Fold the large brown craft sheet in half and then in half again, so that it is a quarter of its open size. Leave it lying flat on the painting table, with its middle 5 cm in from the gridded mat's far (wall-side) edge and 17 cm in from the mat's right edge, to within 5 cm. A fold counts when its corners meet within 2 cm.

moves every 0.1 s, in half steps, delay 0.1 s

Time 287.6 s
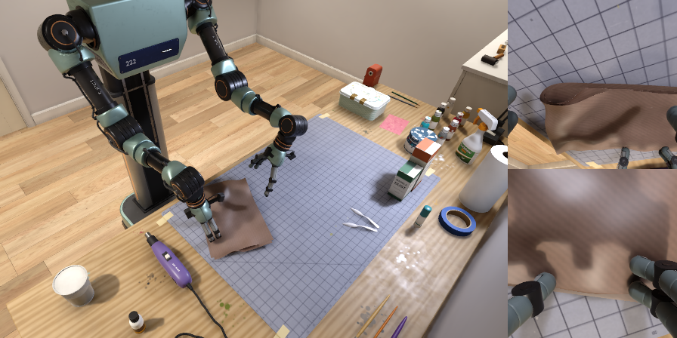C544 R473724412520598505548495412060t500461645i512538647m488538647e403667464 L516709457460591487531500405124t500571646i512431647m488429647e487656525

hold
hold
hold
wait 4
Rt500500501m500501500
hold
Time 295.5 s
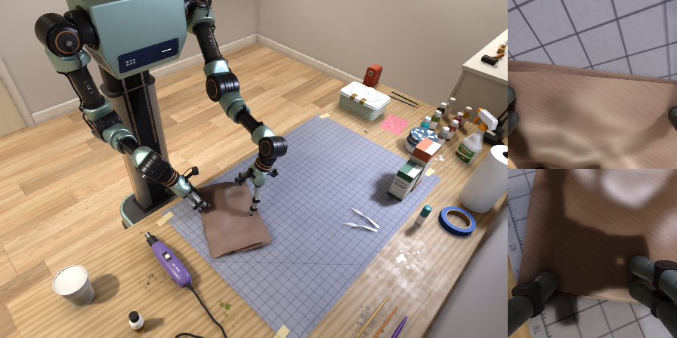C544 R463723442552584516543490410059t500462645i512538647m488538647e377679491 L502724448463593491535505406124t500572645i512430647m488430647e479654518

hold
Rt500497501
Rt500496502
hold
R500508502t500495502 Lt500497501
R499510504t500494501
R499512504
Li500506502
Rt500493501
hold
Rt500492500 Lt500497502
hold
Li500506501
Rt500492501 Lt500497501
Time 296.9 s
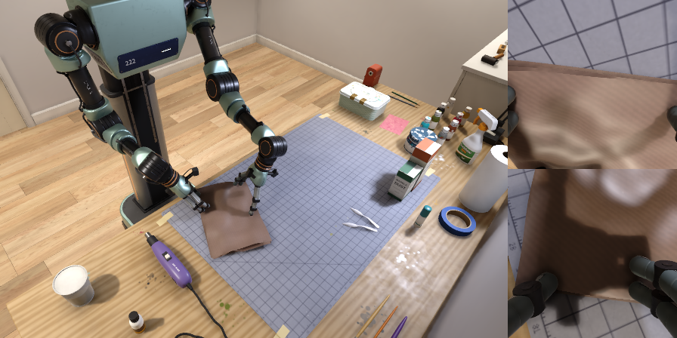C544 R463723442552584516543491410059t500462645i512538647m488538647e378679490 L502723448464593491535504406124t500571646i512430647m488430647e479654518

Rt500492501
hold
Rt500491501
L497502503t500498500i500504501
L497490503i500503502
Rt500491501 L500474502500500500500
L503456503496498499500t500500499i500501501
R497512505 L510440511493498496500t500502499i500498499
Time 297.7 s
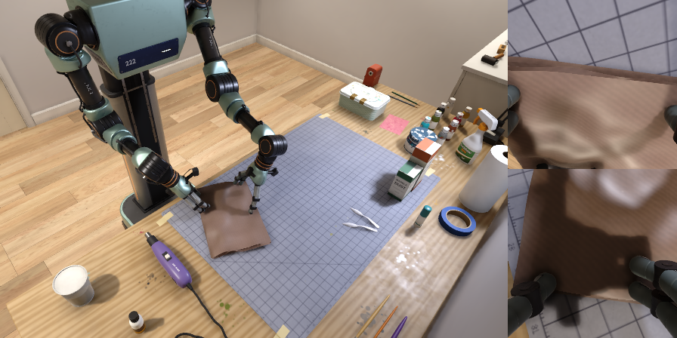C544 R463723442552584516543491410060t500461645i512538647m488538647e378679490 L502721448464593491535505407120t500569646i512434648m488430647e478655518

L520426519492498492500i500496499
Rt500491501 L533414527491498487500
L541414533490498483500t500501500
L547418536491498479500i500499499
L552422542490496473500
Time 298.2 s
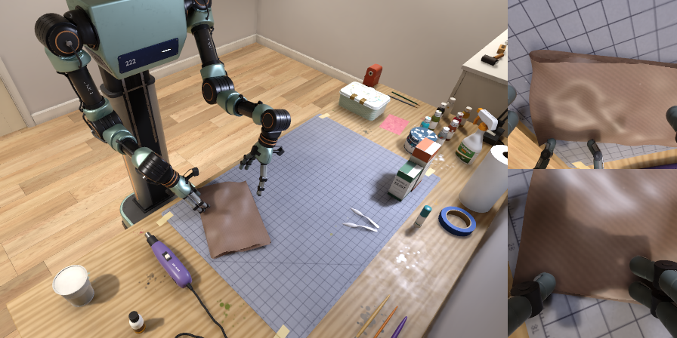C544 R463723442552584516543491410060t500461645i512538647m488538647e378679490 L509702453473595482537493407123t500571645i512430647m488430647e475661524

L554428546489496469500
L556436549489496470500
L563438553488496472500
Rt500492502 L565446555489496477500
L570450557490498481500
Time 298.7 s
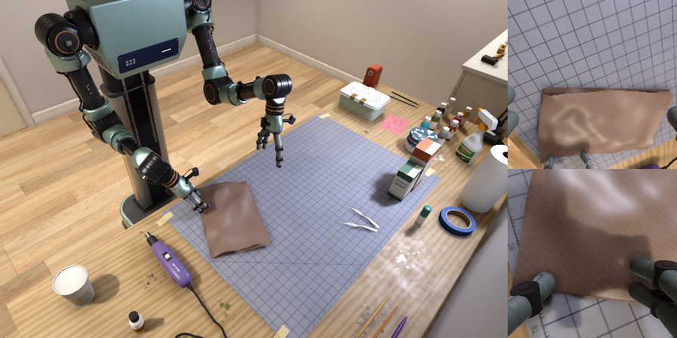C544 R463723442552584516543491410060t500461645i512538647m488538647e378679490 L524684465498596472537474411124t500571645i512430646m488430647e476665531

L570460557493498486500
L576464560497498489500
L576468560
Rt500492500 L571474555503500497500
L557482545505500497500
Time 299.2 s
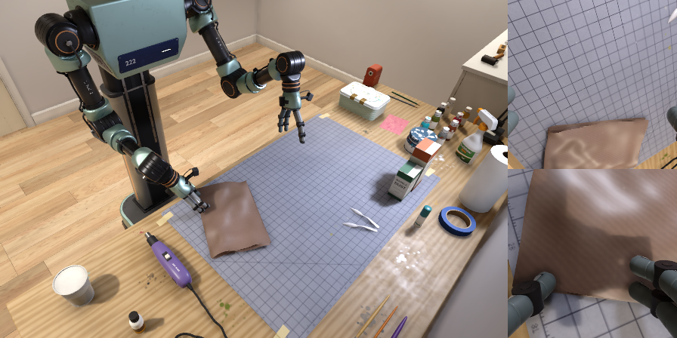C544 R463723442552584516543491410060t500461646i512538647m488538647e378679490 L544673480511594467534465413124t500571645i512430646m488430647e493664547

L536490529504500499500
L517494515
hold
hold
hold
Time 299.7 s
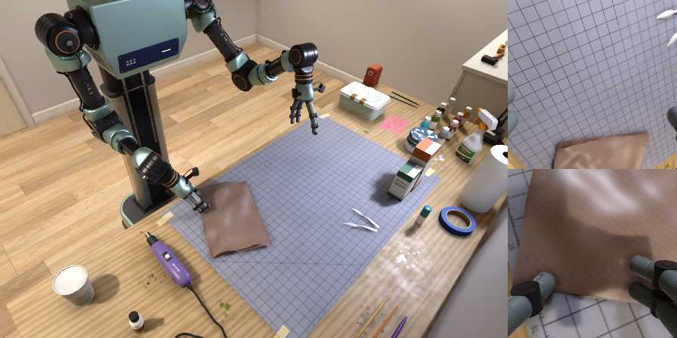C544 R463723442552584516543491410060t500461646i512538647m488538647e378679490 L553671487511594469534467412124t500571645i512430646m488430647e501660552

L498500500
Rt500493501
L498502500
hold
Rt500493500
hold
Rt500494500
Rt500494501
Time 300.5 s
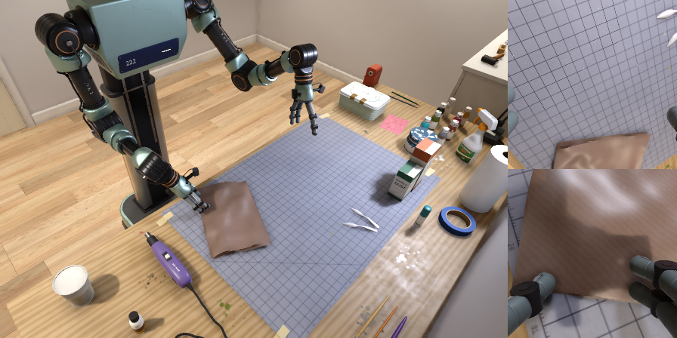C544 R463723442552584516543491410060t500461645i512538647m488538647e378679490 L553671486511594469534467412124t500571645i512430646m488430647e501661552

R498510501498498501500
R502506490497494503500
R508506475494490507500
R512504460494488509500t500497501
R515504448493484511500t500507500i500496500m500496500 L499498498
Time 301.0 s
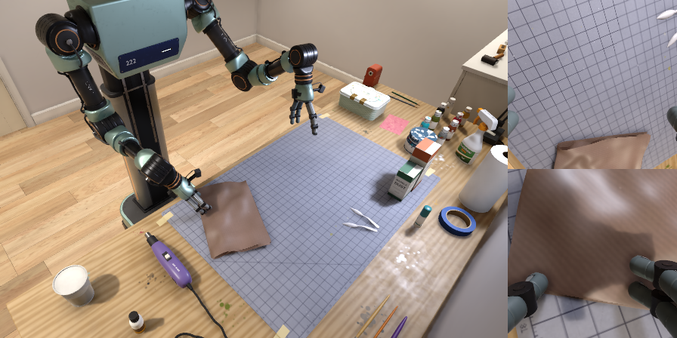C544 R464723439548586518547492412068t500453646i512538647m488538646e380678487 L553671487511594469534467412124t500571645i512430646m488430647e501661552

R519504441491482510500t500523497i500487498m500487498
R520502437491482512500t500536492i500478495m500478495
R519502439491482512500t500536490i500476494m500477494
R521500441489482512500t500524493i500482496m500482496
R521496441489480512500t500508499i500491499m500491499
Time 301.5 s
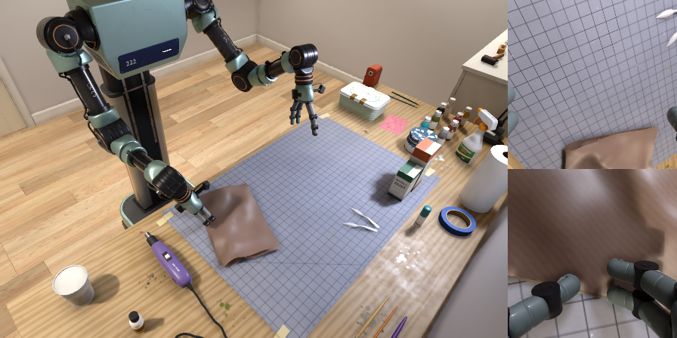C544 R469724424535592519561493421013t500486639i512516642m488516642e391674471 L553671486511594469534467412124t500571645i512430646m488430647e501661552

R520498445491482510500t500497504i500499502m500499502
R520498445491482510500t500491506i500504504m500504504
R518500445491482510500t500490505i500506504m500505504
R518500443489482510500t500489504i500510503m500512504
R518502443489482512500t500481503i500517502m500523504
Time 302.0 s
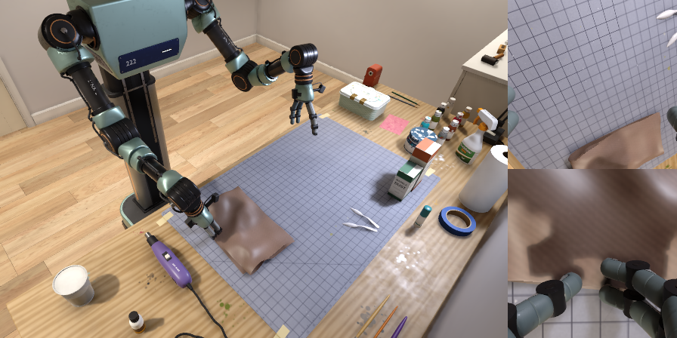C544 R475724409523596517574494434016t500481644i512516645m488513644e403664456 L553671486511594469534467412124t500571645i512430646m488430647e501661552

R517502447489482512500t500474502i500521501m500533502
R516504450490484508500t500475500m500531500
R510506461492488506500t500480499m500524498
R502504476495492505500m500509499
R497502489t500495500m500494501
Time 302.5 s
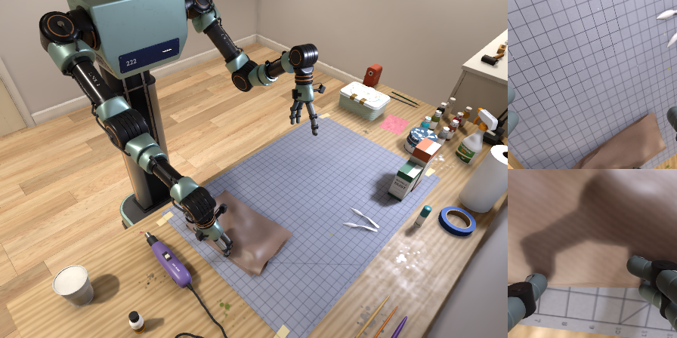C544 R479724397512598512583497445074t500452645i512537647m488549646e415647444 L553671486511594469534467412124t500571645i512430646m488430647e501661552

Rt500500501m500489501
Rt500503501
Rt500506500m500492500
Rt500508500m500494500
Rt500509500m500495500
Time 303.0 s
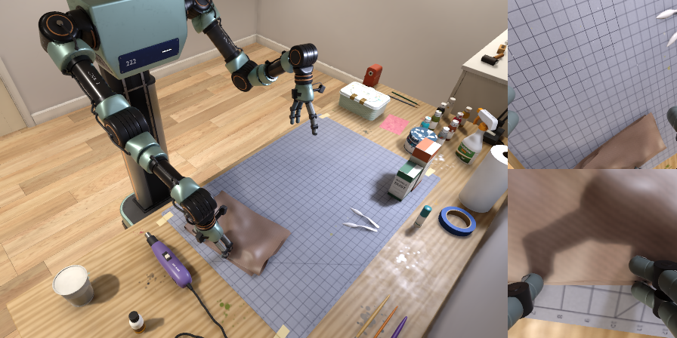C544 R479724396512599512584496446070t500452645i512538647m488540647e416645442 L553671486511594469534467412124t500571645i512430646m488430647e501661552

Rt500509500
Rt500508500m500496500
Rt500508500
hold
Rt500506500m500498500
Rm500499500
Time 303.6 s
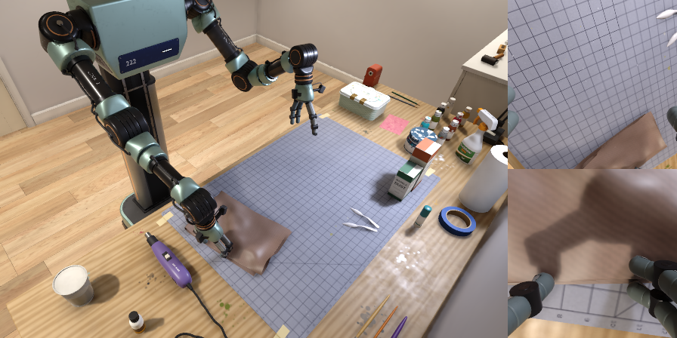C544 R479724396512599512584496446059t500461645i512538647m488536647e416645442 L553671486511594469534467412124t500571645i512430646m488430647e501661552

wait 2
Rm500500499
Rm500501500
hold
Rt500502501
Rm500502500
hold
R500492502t500501500m500501500
R499478504
R496456507
R491440512499498498500t500498500
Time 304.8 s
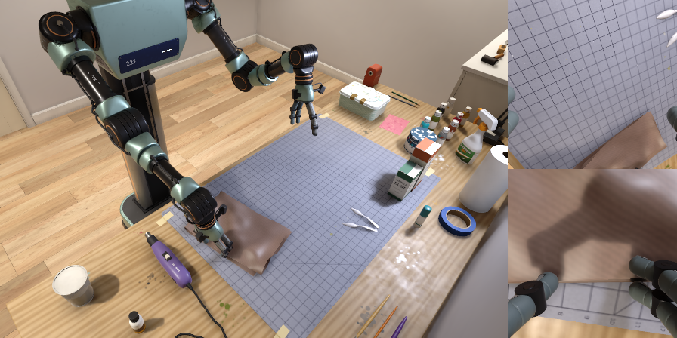C544 R479722396512599512584497446058t500463646i512538647m488538646e415646443 L553671486511595469534467412124t500571645i512430646m488430647e501661552

R485438527500486500500
R479444542503474503500
R475462551506466501500
R475480551506468499500
R484494533506480499500
